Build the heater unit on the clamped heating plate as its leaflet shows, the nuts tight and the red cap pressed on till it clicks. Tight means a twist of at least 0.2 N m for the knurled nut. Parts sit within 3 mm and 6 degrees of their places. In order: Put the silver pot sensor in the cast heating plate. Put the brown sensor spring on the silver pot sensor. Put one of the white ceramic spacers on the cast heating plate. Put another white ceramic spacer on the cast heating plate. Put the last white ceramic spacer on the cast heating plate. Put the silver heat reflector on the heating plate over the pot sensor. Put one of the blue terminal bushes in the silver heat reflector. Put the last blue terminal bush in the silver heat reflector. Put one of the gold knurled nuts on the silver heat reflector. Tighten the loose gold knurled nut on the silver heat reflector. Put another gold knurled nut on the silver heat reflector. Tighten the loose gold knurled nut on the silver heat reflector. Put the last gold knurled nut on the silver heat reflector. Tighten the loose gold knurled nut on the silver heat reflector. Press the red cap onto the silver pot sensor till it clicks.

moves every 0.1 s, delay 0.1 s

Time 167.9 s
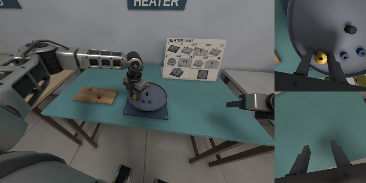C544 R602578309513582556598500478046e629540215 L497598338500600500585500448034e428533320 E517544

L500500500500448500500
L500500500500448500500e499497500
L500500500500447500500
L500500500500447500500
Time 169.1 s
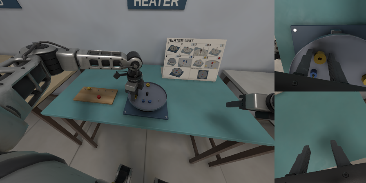C544 R602578309512582556598500478046e629540215 L497598338500600501536499593034e427534320 E517544

hold
hold
L500500500500504500500
L500500500500522500500
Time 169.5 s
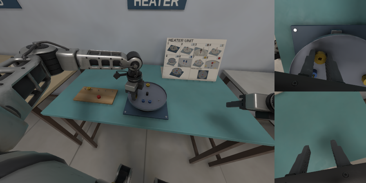C544 R602578309512582556598500478046e629540215 L497598338500600501537499593023e427534320 E517544

L500500500500542500500
L500500500500551501500e500497500
L500500500500552501500
L500500500500552500500
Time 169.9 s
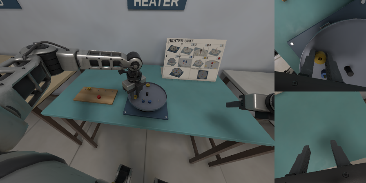C544 R602578309512582556598500478046e629541215 L497598338500600500577500563023e427534320 E517544

L500500500500552500500
L500500500500553501500
L500500500501553501500
L499500500501553500500e501495501
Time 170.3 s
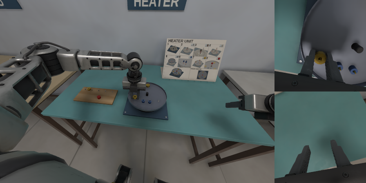C544 R602579309512582556598500478046e629541215 L497599338500600500600500490023e428534320 E517544

L499500500500552501500
L499500500500552501500
L499500500500553500500
L499500500501553501500
